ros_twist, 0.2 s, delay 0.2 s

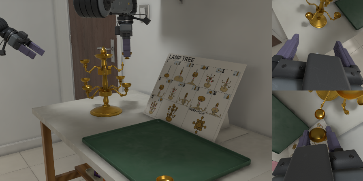R 361 -185 282, 0 -1 -100, 91 41 0, 44. L 310 238 275, 24 -77 -59, -95 -30 0, 94. Base. Camera -828 -702 450, 90 36 -25, 37 -93 -2

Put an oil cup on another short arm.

right_twist: {linear: {x: 0.095, y: 0.070, z: 0.003}, angular: {x: 0.00, y: 0.00, z: 0.05}}
right_gripper: {position: 0.034}
left_twist: {linear: {x: 0.000, y: 0.000, z: 0.000}, angular: {x: 0.00, y: 0.00, z: 0.00}}
left_gripper: {position: 0.094}
cmd_vel: {linear: {x: 0.000, y: 0.000}, angular: {z: 0.00}}
